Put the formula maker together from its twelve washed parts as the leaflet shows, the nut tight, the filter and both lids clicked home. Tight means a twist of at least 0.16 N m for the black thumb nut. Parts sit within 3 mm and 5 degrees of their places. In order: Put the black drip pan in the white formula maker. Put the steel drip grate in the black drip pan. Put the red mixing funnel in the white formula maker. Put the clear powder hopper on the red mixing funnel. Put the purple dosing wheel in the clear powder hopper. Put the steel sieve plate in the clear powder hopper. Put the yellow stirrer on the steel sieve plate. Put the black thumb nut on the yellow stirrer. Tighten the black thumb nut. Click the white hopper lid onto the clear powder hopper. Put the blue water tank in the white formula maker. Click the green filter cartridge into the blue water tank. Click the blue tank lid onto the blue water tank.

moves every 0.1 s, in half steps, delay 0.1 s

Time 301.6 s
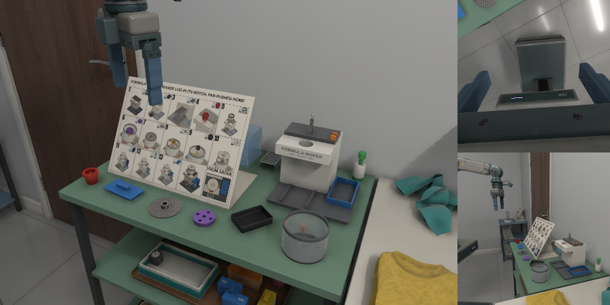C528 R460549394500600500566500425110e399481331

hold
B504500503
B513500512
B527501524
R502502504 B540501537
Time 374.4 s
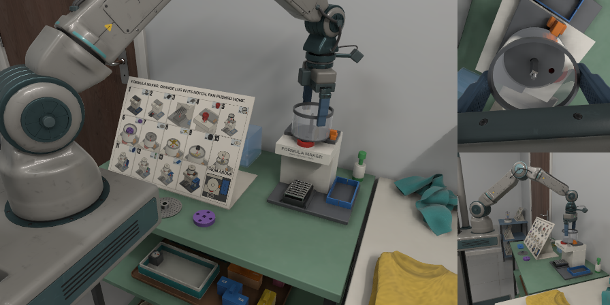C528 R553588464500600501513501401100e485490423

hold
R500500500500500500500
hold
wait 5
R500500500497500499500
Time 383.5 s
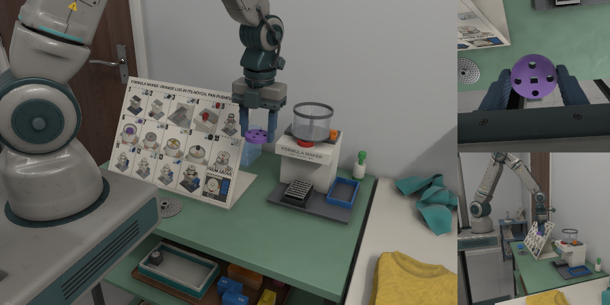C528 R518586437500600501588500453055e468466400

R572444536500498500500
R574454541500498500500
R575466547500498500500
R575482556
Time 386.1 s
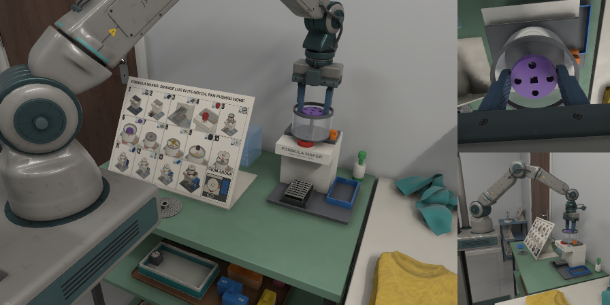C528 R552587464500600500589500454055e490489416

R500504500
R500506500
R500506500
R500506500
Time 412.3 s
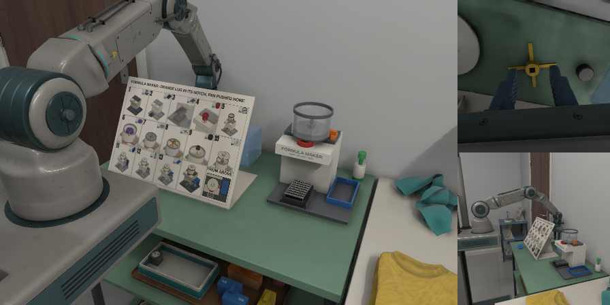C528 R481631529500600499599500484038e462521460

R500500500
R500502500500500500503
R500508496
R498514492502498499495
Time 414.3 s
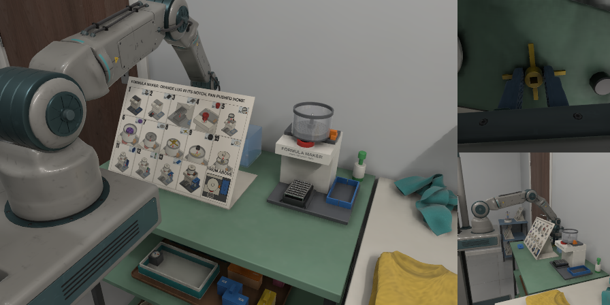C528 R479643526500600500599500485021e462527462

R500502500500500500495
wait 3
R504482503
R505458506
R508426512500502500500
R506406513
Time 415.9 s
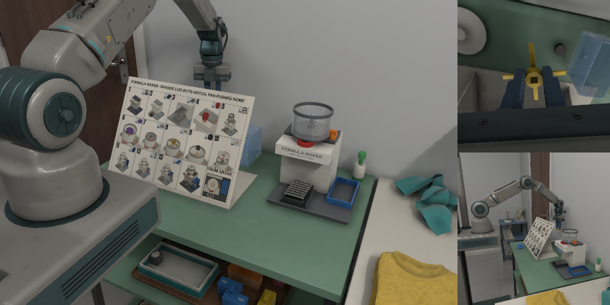C528 R487601526500600500598500480021e462502451

R564432459500510500500
R567440455500510500500
R569450450500510500500
R571454446500510500500
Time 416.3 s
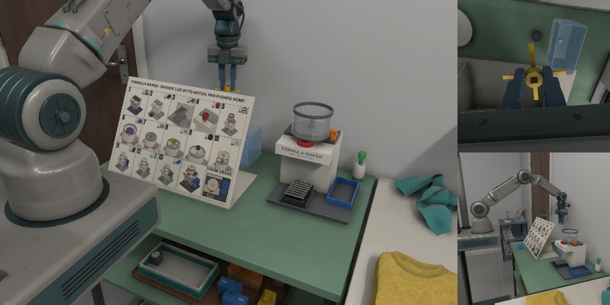C528 R499587518500600501596500473021e466493443

R575460444498510501500e533480459
R576468442498510501500
R577472439500510500500
R574476438500508500500
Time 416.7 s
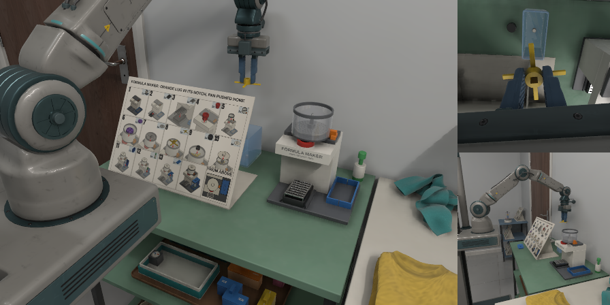C528 R514578506500600500594500466021e472489435

R573478436500508500500
R574482434500508500500
R572486430500508500500
R571492427500508500500
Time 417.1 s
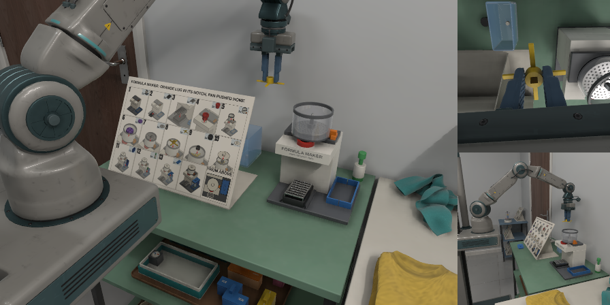C528 R531573491500600501592500460021e479486426

R567496424499506498500
R564500423499506498500
R561504420
R555514423500504500500
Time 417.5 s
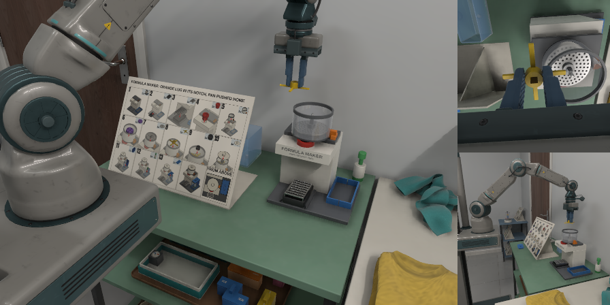C528 R543573478501600500590500456021e483485420

R541530439
R523544462
R511546481
R504536491
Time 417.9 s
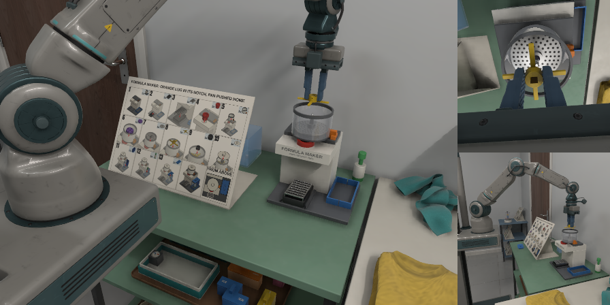C528 R552578465500600500589500454021e487486415

R501520497
hold
R500500500
hold
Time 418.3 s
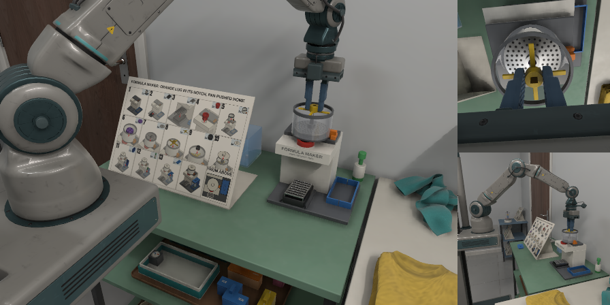C528 R552583464501600500589500455021e489488416

hold
hold
hold
R498500501
R499502503
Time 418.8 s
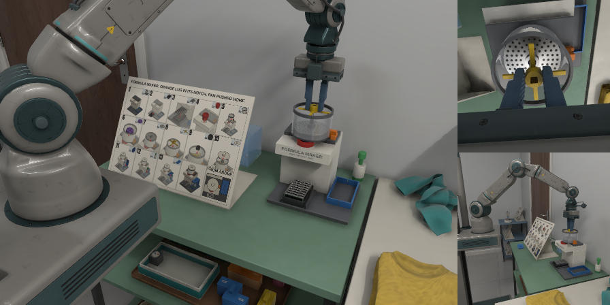C528 R553583464501600500589500454021e489488416

R497502504
R497504504
R498504501
R500506500
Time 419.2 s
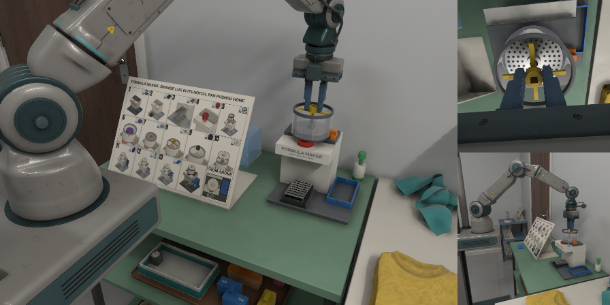C528 R552584464501600500589500454021e489488416

R500506500
R498508501
R498508501
R500508500
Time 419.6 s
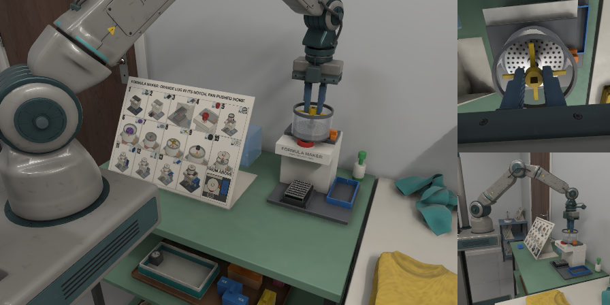C528 R552585464501600500589500454021e489488416

R500508500
R500508500
R500508500
R500506500
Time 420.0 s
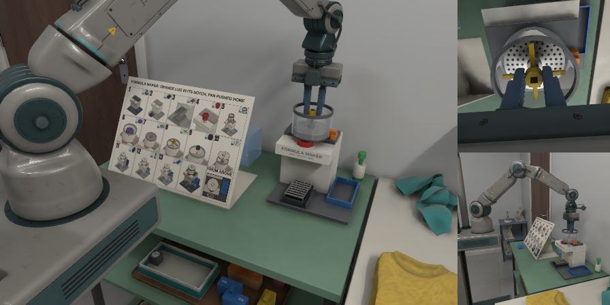C528 R552587465501600500589500454021e489489417

R500504500
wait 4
R500500500
R500502500
R500504500
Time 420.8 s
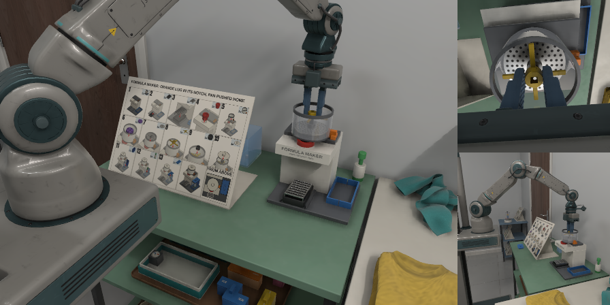C528 R552588465501600500589500454021e489489417

R499504498
R499504498
R500504500
R500506500
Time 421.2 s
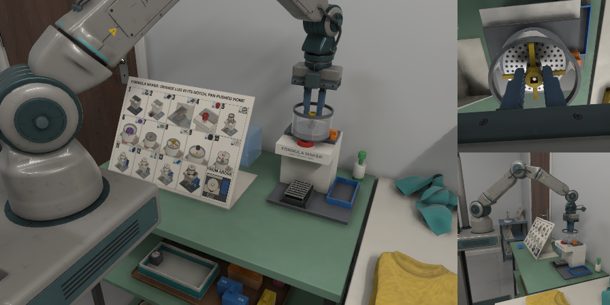C528 R552588464501600500589500455021e490489417

R500506500
R500504500
R500502500
R500504500
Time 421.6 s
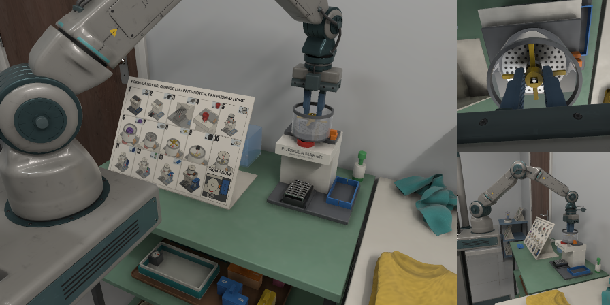C528 R552590464501600500589500455021e490490417

hold
hold
R498502501
hold
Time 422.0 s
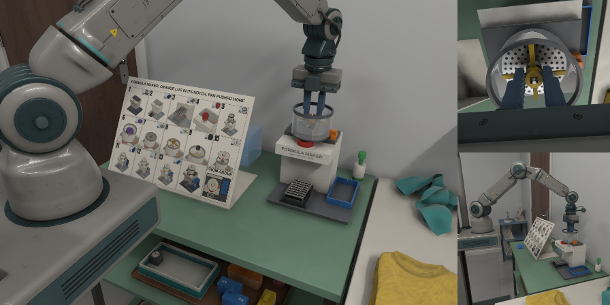C528 R552590464501600500589500454021e490490417

R500502500
R500504500
hold
R499504498
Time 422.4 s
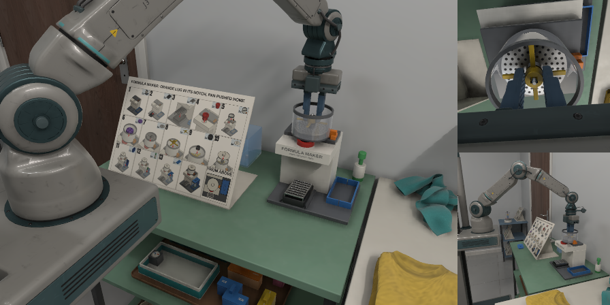C528 R552591464501600500589500455021e490490417

hold
R500502500
hold
R501502502
R500502500
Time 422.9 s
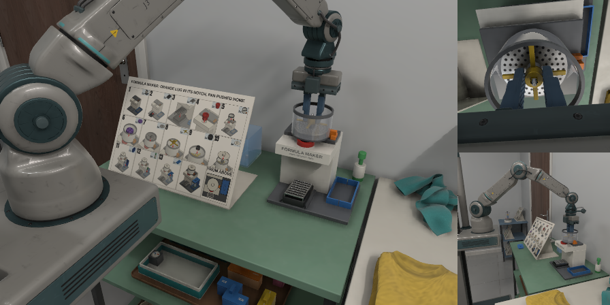C528 R552591464501600500589500454021e490491417

R500504500
hold
R500504500
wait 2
R500504500500500500515
R498502501500500500513
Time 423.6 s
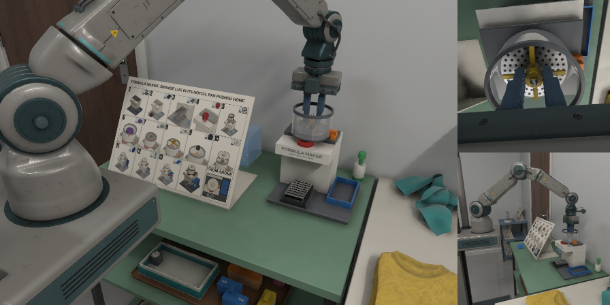C528 R552592464501600500589500455022e491491417

hold
hold
R500502500
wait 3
R500482500
R498460501500498500500
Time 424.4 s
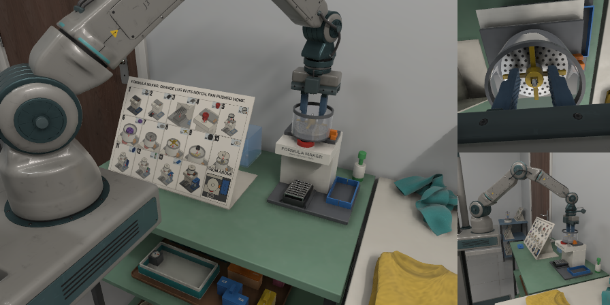C528 R552592465501600500589500454034e490491417

R497434504500490500500
R496424509501482502505
R490440516499472503500
R482466522498466501500
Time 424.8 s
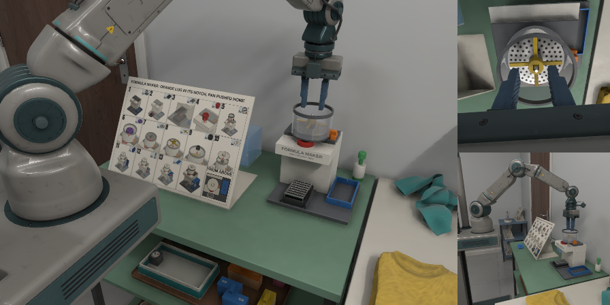C528 R551579466500600501593500462039e487486415

R477486530500464500500
R473490536500464500500
R472492539500462500500
R470494542500462500503
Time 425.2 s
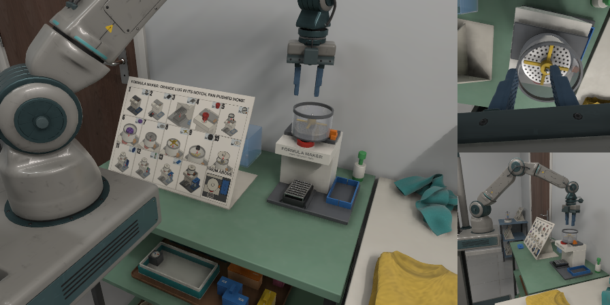C528 R547575471500600500599500484039e486486416

R470498542500464500500
R467498541500464500500
R463500543500462500500
R460502545500462500500
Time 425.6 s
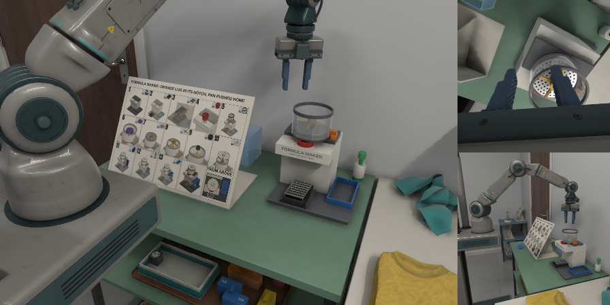C528 R540574480500600500599500514042e484486420

R459504547500464500500
R455506549500464500500
R452508551500462500500
R447510551500462500500
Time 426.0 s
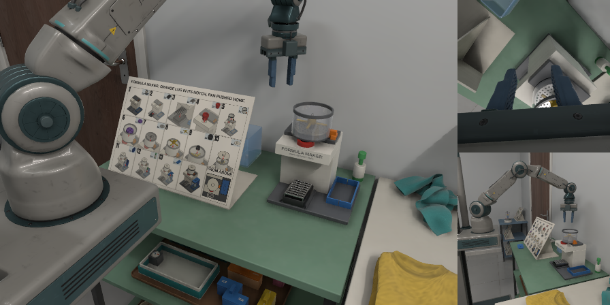C528 R531576490500600500592500540042e482488424

R444514553500464500500
R443518556503464501500
R441520556503464501500
R443522556500462500500
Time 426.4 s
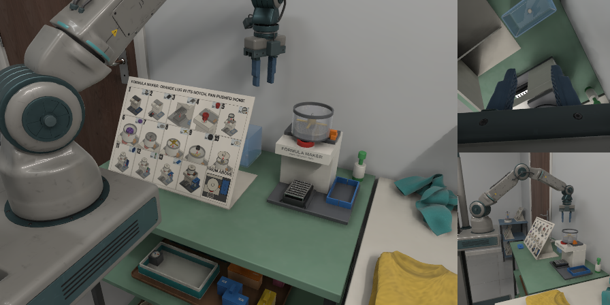C528 R520579501500600500578500562042e480490430

R441532552500462500500
R442546549500464500500
R446560543500468500500
R448572539500470500500
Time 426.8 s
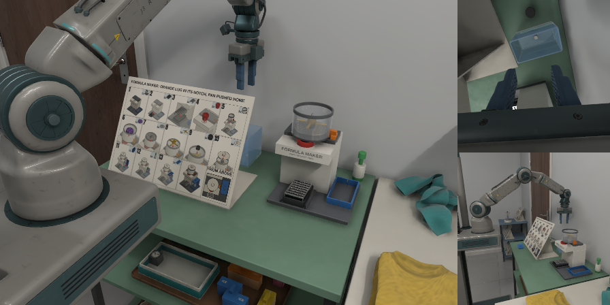C528 R510585511500600500562500579042e478494435

R455584531500474500500
R467590523502482499500
R482594513502490499500
R494596505
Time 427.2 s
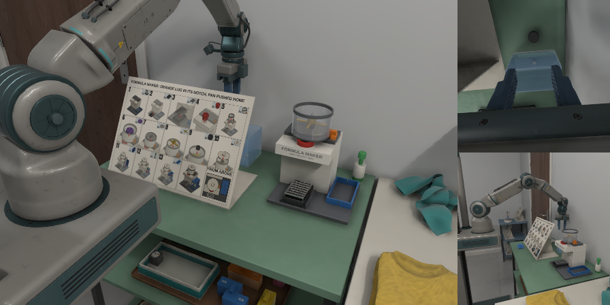C528 R501601518500600500547501589042e478503443

R498602501
R498602501
R497588499
R500570500
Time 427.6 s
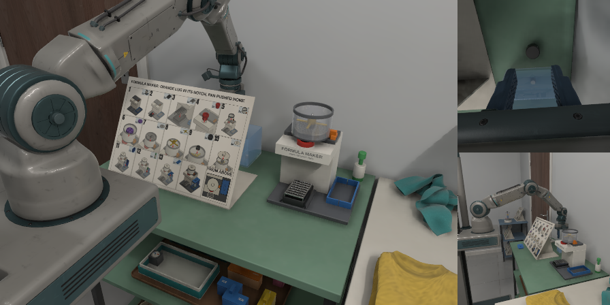C528 R500622518500600500545500589042e479515448

R500552500
R500538500
R500520500
hold
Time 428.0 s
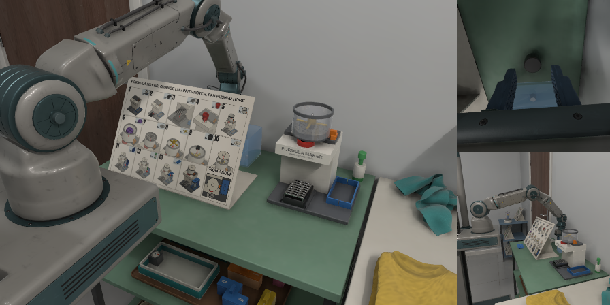C528 R499634518500600500545500589042e480522451

R500500500
hold
R500502500500500500497
R499506498
R499514498500500500497
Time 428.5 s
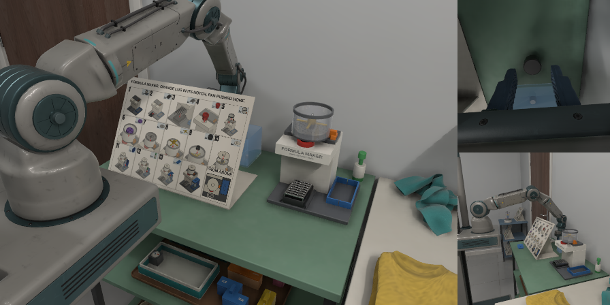C528 R499635518500600500545500589039e480523451

R498524496
R501530497
R501530497
R500526500
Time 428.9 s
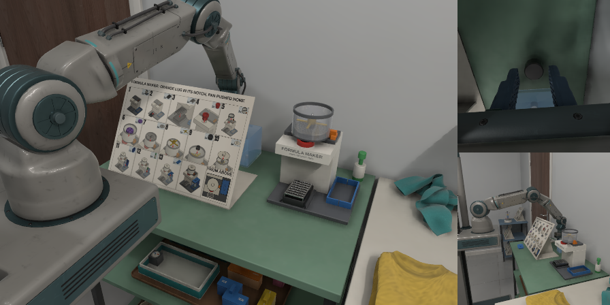C528 R499640518500600500545500589036e480527452

R500518500
R500512500
hold
R500504500
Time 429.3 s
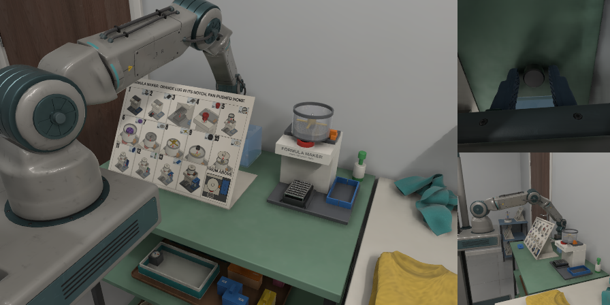C528 R499643518500600500545500589036e480529452

hold
R500500500500500500494
hold
R500498500500500500494
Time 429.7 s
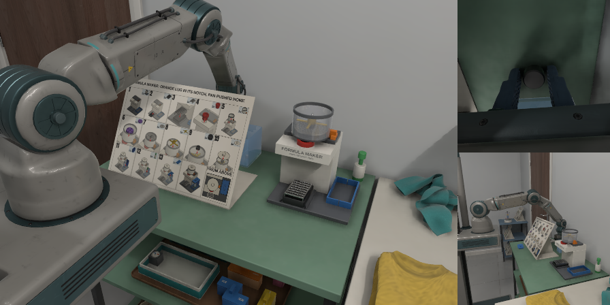C528 R499644518500600500545500589030e480529453

hold
R500500500500500500494
hold
hold
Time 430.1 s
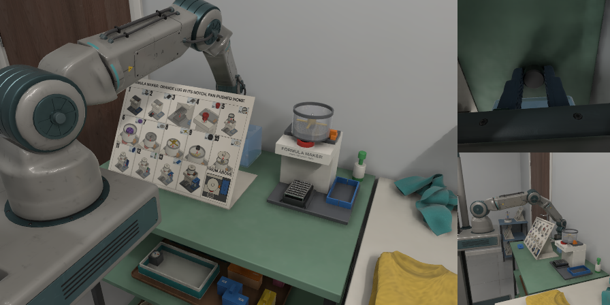C528 R499644518500600500545500589025e480529453

hold
R499480498
R497460499
R498432501
R497418499
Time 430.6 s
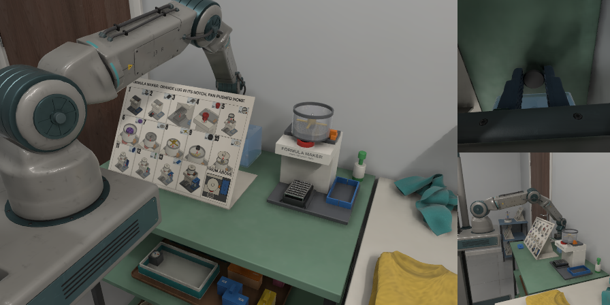C528 R499638518500600500545500589025e480524451

R502406499e503440474
R504404496
R507404496
R507404496
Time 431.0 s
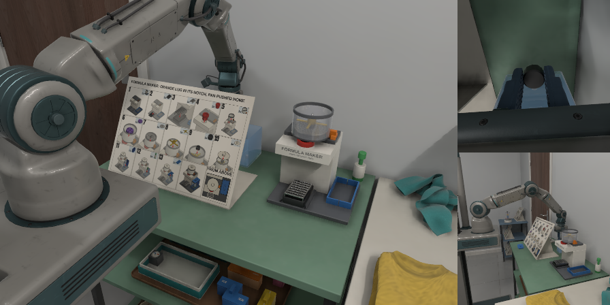C528 R499622518500600500545500589025e480514447

R511404495
R519404488
R528408479
R537414470
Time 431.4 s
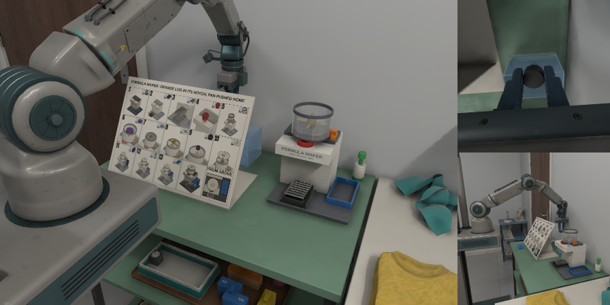C528 R502600516500600500545500589025e479500440

R546424461
R553432458
R557440453
R560448450
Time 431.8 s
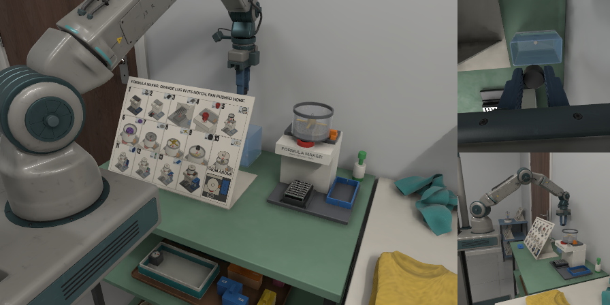C528 R510586509500600500545500589025e481494433

R563460444
R568470439
R570478434
R569480432
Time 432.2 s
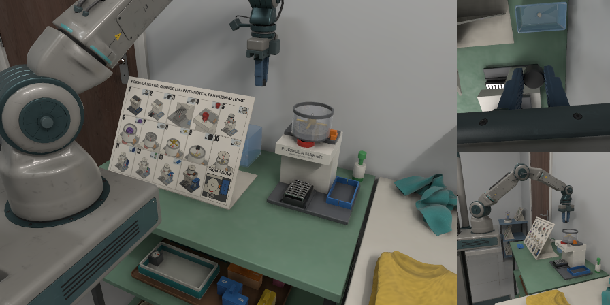C528 R523577498500600500545500589025e484490424

R567482433
R564488432
R564494432
R563498430
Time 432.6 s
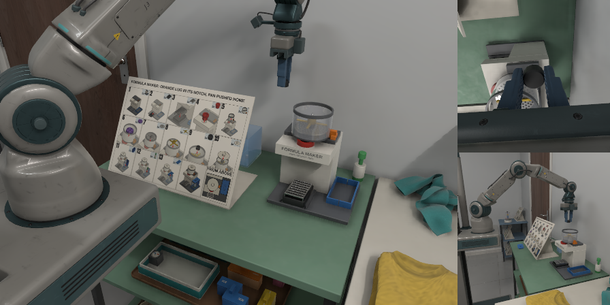C528 R539574482500600500545500589025e489488414

R560504427
R554514428
R538528443
R524542463
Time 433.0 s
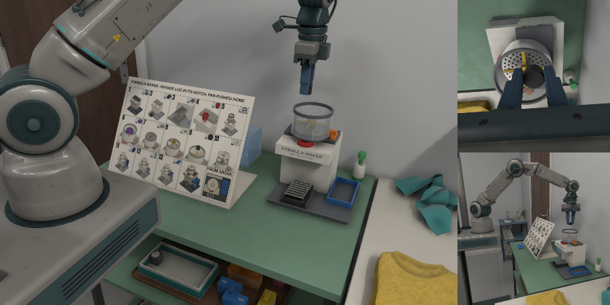C528 R549575469500600500545500589025e493488408

R509544482
R505536493
R501518497
hold
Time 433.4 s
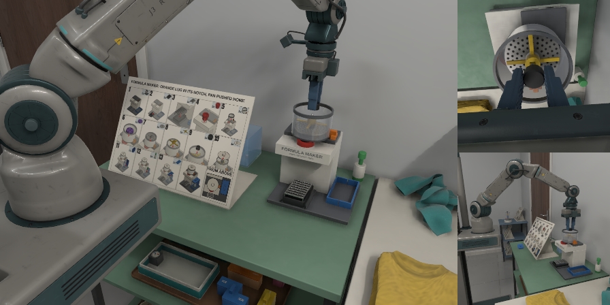C528 R553583464500600500545500589025e496490406

hold
R500500500
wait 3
R498502501
R496502500
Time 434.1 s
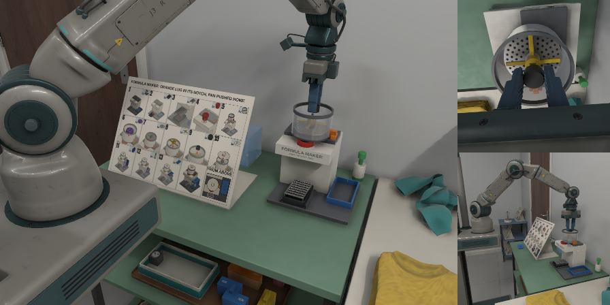C528 R552583464500600500545500589025e496490406

R496504500
hold
R500504500
R500506500
